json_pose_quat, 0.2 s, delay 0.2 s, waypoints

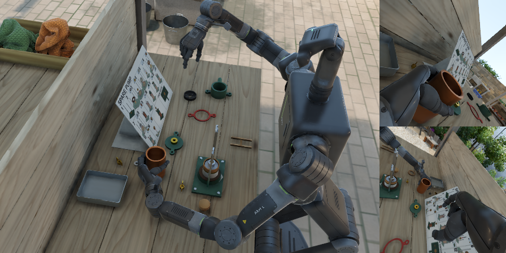R 450 -306 1101, 4 8 -100, 52 85 9, 44, tips 15 7 125, 15 87 125, 6 43 74, -10 40 66, -22 39 59. L 530 12 843, -27 -96 -10, -96 27 -4, 71, tips 12 1 125, 20 -86 125, 3 -86 126, -13 -86 122, -28 -86 109. Base. Camera 317 951 2000, 7 -70 -71, -99 -15 6
{"right": {"position": [0.450, -0.306, 1.101], "rotation": [0.010, 0.273, 0.961, 0.043], "gripper": 0.044, "thumb": [0.015, 0.007, 0.125], "index": [0.015, 0.087, 0.125], "middle": [0.006, 0.043, 0.074], "ring": [-0.010, 0.040, 0.066], "little": [-0.022, 0.039, 0.059]}, "left": {"position": [0.530, 0.012, 0.843], "rotation": [0.526, 0.435, -0.599, 0.419], "gripper": 0.071, "thumb": [0.012, 0.001, 0.125], "index": [0.020, -0.086, 0.125], "middle": [0.003, -0.086, 0.126], "ring": [-0.013, -0.086, 0.122], "little": [-0.028, -0.086, 0.109]}, "base": [0.000, 0.000, 0.000]}

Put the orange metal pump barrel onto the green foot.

{"right": {"position": [0.449, -0.306, 1.103], "rotation": [0.008, 0.272, 0.961, 0.044], "thumb": [0.015, 0.006, 0.125], "index": [0.015, 0.088, 0.125]}, "left": {"position": [0.529, 0.012, 0.880], "rotation": [0.527, 0.430, -0.600, 0.421], "gripper": 0.057, "thumb": [0.016, -0.031, 0.126], "index": [0.021, -0.065, 0.123], "middle": [0.004, -0.073, 0.124], "ring": [-0.012, -0.079, 0.122], "little": [-0.027, -0.083, 0.109]}}
